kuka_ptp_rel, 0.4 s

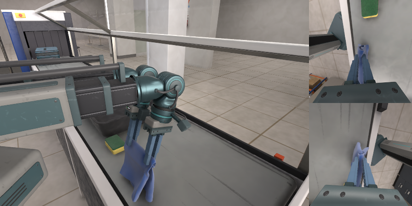R joints 57 50 45 -4 -107 -105, 266 -538 145, -21 21 -95, -69 65 30, 12. L joints -63 177 183 6 -106 -70, 345 -459 145, -21 21 -95, 69 -65 -30, 10. Torso joints 634. Camera -139 -611 529, 90 13 -42, 13 -99 -1

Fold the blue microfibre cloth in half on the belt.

R: GRIP(8.4)
L: PTP_REL {A1 0.02, A2 0.2, A3 0.2, A4 0.05, A5 -0.07, A6 -0.01}
L: GRIP(7.3)
SET_torso({t1 -4.4})
